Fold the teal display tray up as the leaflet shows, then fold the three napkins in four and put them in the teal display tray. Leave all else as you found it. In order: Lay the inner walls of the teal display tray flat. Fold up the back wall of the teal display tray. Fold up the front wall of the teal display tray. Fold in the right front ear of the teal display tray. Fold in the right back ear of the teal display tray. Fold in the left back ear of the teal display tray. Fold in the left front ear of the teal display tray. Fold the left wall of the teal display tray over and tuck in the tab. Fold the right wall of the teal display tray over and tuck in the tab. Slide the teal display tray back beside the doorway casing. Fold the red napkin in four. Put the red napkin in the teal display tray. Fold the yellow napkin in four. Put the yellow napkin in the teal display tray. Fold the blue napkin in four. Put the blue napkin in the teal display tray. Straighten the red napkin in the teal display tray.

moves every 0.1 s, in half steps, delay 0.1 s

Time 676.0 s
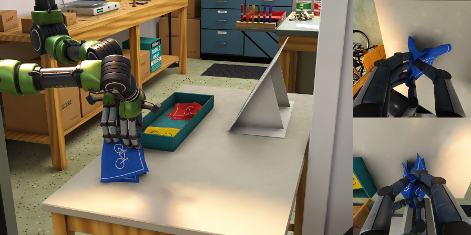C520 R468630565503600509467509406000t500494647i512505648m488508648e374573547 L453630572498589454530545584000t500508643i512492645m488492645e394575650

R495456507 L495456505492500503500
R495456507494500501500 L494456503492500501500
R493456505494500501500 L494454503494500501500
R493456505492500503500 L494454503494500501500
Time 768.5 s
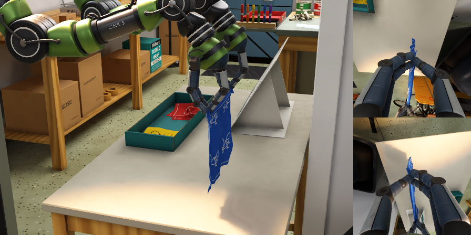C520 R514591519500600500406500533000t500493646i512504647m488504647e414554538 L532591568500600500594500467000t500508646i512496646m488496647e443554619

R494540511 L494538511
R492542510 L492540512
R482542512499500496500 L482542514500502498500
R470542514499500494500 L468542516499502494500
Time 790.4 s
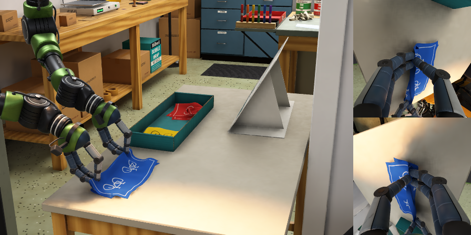C520 R442647548539591486414542531000t500490645i512504646m488502647e329570539 L458647592539591486586458470000t500509645i512496646m488497647e380571673

R551438480509500525500 L551438478509500525500
R553440480508498523500 L553440480508502523500
R553442480508498521500 L553442480508502521500
R555444479508498519500 L556444481508502519500
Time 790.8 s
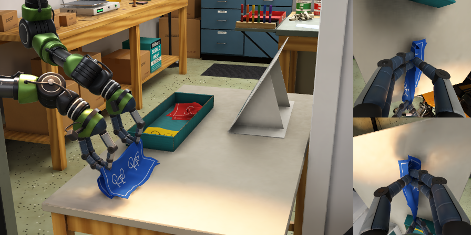C520 R451637545526596491410528532000t500490645i512504646m488502647e337573544 L467637588526596491591472468000t500509645i512496646m488497647e382573664

R555444479506500519500 L557446481508500519500
R557444479506500519500 L559446481507500517500
R557446479506500519500 L559448481507500517500
R557446479508500519500 L557448481508500519500
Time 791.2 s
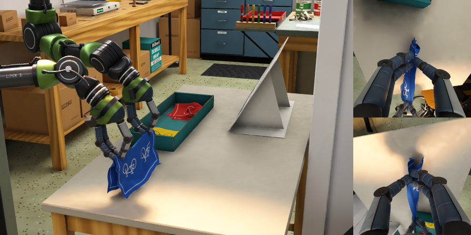C520 R461628541515599495407516533000t500490645i512504646m488502647e350575547 L477628585516599495593483467000t500509645i512496646m488497647e389575654

R557450479507500517500 L557450479508500519500
R561456476505500515500 L561456478507500515500
R564466474505500513500 L565462476504500511500
R568476471502500510500 L569472475504500509500
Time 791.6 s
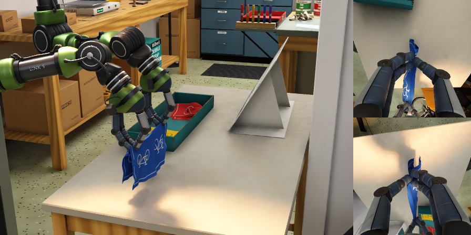C520 R470621538507600498406507533000t500490645i512504646m488502647e362575547 L486621582507600498594493467000t500509645i512496646m488497647e398574646

R570484471501500506500 L571482475
R572490470501500504500 L572488472503500504500
R572492470501500504500 L572490470501500504500
R572490472 L572490472
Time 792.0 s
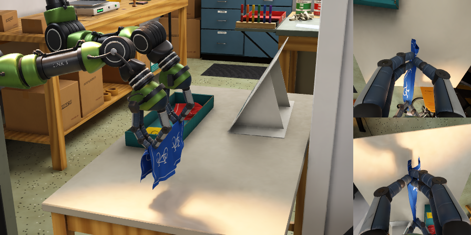C520 R483619533502600499406502533000t500490645i512504646m488502647e377572545 L498619577502600500594498466000t500509645i512496646m488497647e410572637

R568490473500500502500 L571492477501500504500
R557490479502500502500 L560494483
R542492486 L543494488
R523494492 L523496494
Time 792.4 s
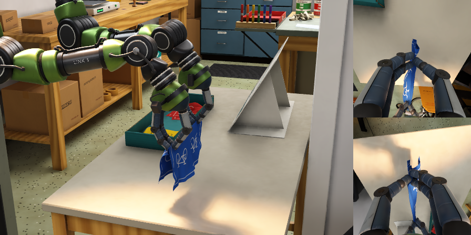C520 R495617529500600500406500533000t500490645i512504646m488502647e392567543 L511618573500600500594500466000t500509645i512496646m488497647e424567629

hold
hold
hold
L498498502
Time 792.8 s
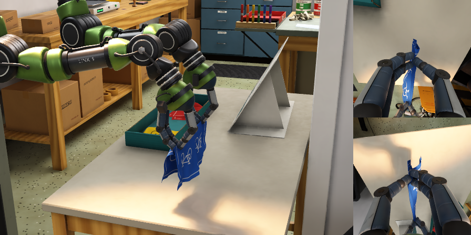C520 R496617528500600500406500533000t500490645i512504646m488502647e393567543 L512617573500600500594500466000t500509645i512496646m488497647e425566628

hold
hold
hold
L496498503
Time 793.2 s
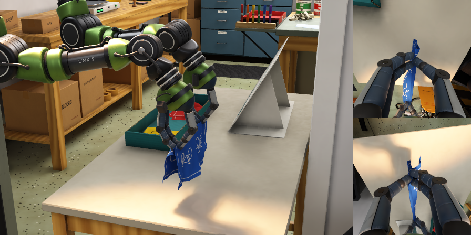C520 R496617528500600500406500533000t500490645i512504646m488503647e393567543 L512617573500600500594500466000t500509645i512496646m488497647e425566629

hold
hold
hold
hold
hold
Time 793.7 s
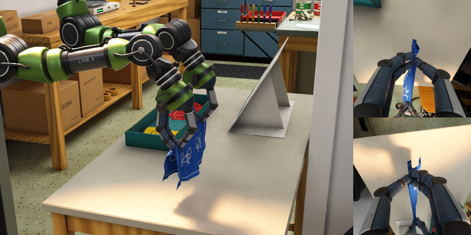C520 R496617528500600500406500533000t500490645i512504646m488503647e393567543 L512617573500600500594500466000t500509645i512496646m488497647e424566629

hold
hold
hold
hold
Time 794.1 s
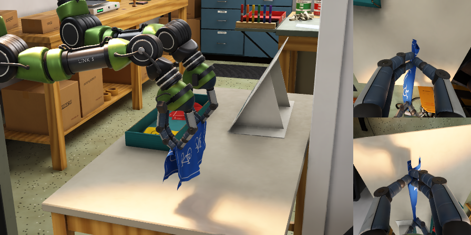C520 R496617528500600500406500533000t500490645i512504646m488503647e393567543 L512617573500600500594500466000t500509645i512496646m488497647e424566629

R496498503 L496498503
R485498507 L485498507
R468500514 L470500514
R443500521 L445502521
R422500529 L424502529
R407500534 L409502533
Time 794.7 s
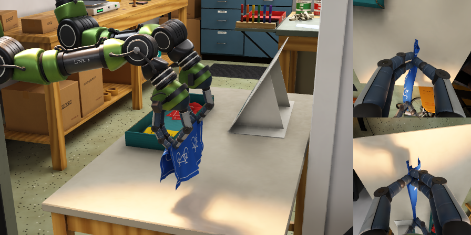C520 R492617530501600500406500533000t500490645i512504646m488503647e389569544 L508618575500600500594500466000t500509645i512496646m488497647e421568631

R401502535 L405502534
R403504535 L405502534
R407504536 L405504536
R409504535 L407506538
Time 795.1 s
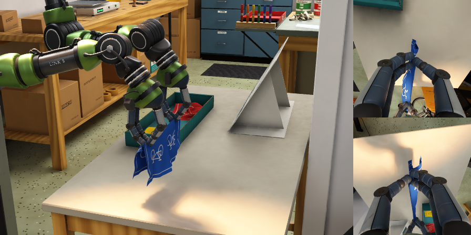C520 R476618535501600500406501533000t500490645i512504646m488503647e373573546 L492618580501600500594499466000t500509645i512496646m488497647e408573639

R407504534 L407506538
R404506532500500502500 L405506538
R404506532 L405504538
R405506534 L405504538
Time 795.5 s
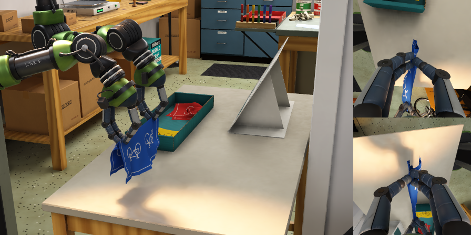C520 R460619541501600500406501533000t500490645i512504646m488503647e357575547 L476619586501600500594499466000t500509645i512496646m488497647e395575649

R407506536 L405504536
R405506536m500493497 L405504538
R405506536 L405506536
R403506537 L405506538
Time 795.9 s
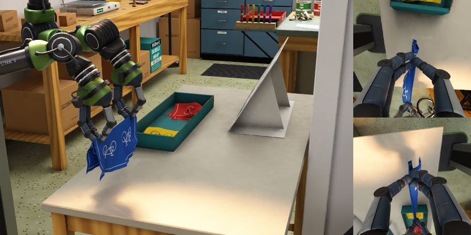C520 R444620547501600500406500533000t500490645i512504646m488503647e342574546 L460620592501600500594499466000t500509645i512496646m488497647e384574660

R405506534 L411504535
R422506529 L424502530
R443506521 L445504521
R478514510 L475514509500500502500
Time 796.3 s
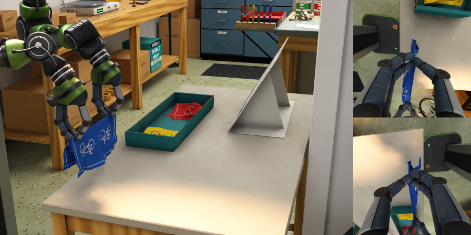C520 R428621553501600500406500533000t500490645i512504646m488503647e327570541 L445620598501600500594499466000t500509645i512496646m488497647e377571673

R504524499500500502500 L504526497
R523534494501500504500 L522534490503500504500
R531536490 L530536486503498504500
R536534487501500506500 L536534487503500506500
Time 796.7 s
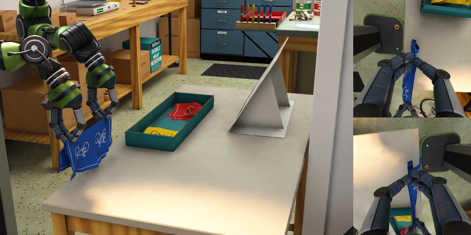C520 R426624554500600500406500533000t500490645i512504646m488503647e326570540 L443624598500600500594500466000t500509645i512496646m488497647e376570674

R542528484503500506500 L540530486501500506500
R545524481503500507500 L544524486501500508500
R547522481503500507500 L546520483501500508500
R548518483501500508500 L546516483503500507500
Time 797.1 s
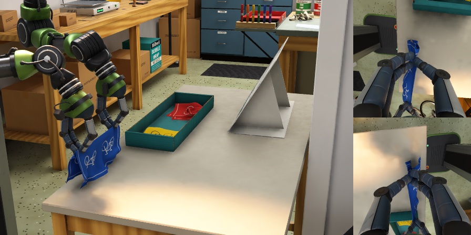C520 R433630551496600502406495533000t500490645i512504646m488503647e334572544 L449629596496600502594504467000t500509645i512496646m488497647e379572667

R546514485501500508500 L546512483503500507500
R546510485503500507500 L544510484503500507500
R544510486503500507500 L544508484503500507500
R544508484503502507500 L544508484503500507500
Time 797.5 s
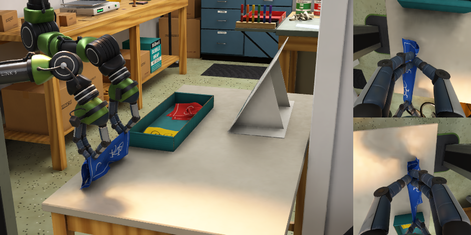C520 R442633548491600503406490533000t500490645i512504646m488503647e344574546 L457632593491599504594510467000t500509645i512496646m488497647e385574658

R544508484501500508500 L544508484503500507500
R544508484501500508500 L544510484501500508500
R541512482501500508500 L542512486501500508500
R540516484504500509500 L540518486504500509500
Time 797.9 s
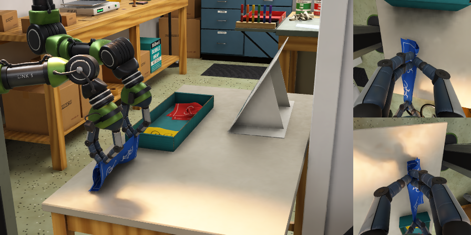C520 R450635545485599505407484533000t500490645i512504646m488503647e357575547 L466634590485599506593516467000t500509645i512496646m488497647e394575649

R540522484504500511500 L536522487504500511500
R539524489505500513500 L536526487505500513500
R536526487505500515500 L536528487505500515500
R535526489507500515500 L536528487507498515500
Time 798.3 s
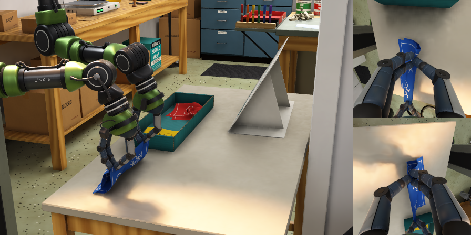C520 R457638543478597508408476532000t500490645i512504646m488503647e369574546 L473638588478597508591524467000t500509645i512496646m488497647e403574642

R534528487507500515500 L534528487507500515500
R537528489505500513500 L534528487505500513500
R536530487505500513500 L534528487505500513500
R536528487505500513500 L534526487505500513500
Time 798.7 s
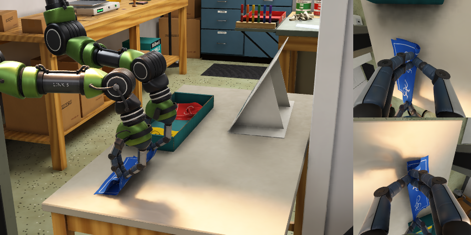C520 R464644541469594511411467531000t500490645i512504646m488503647e382571545 L479644585469594511589533469000t500509645i512496646m488497647e414571635

R534528487505500513500 L534526487505500513500
R534522487504500511500 L534522487504500511500
R530518486504500511500 L532518488504500509500
R528514487504500509500 L528514489504500509500
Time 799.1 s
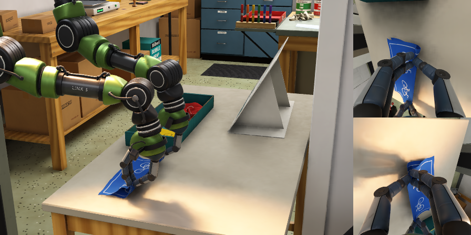C520 R470648539461591514414459530000t500490645i512504646m488502647e395566543 L485648583461591514586541470000t500509645i512496646m488497647e425566628

R526514489503500507500 L525512491504500509500
R526514489503500507500 L527512491503500507500
R522512490501500508500 L525512493503500507500
R515506493 L517508495
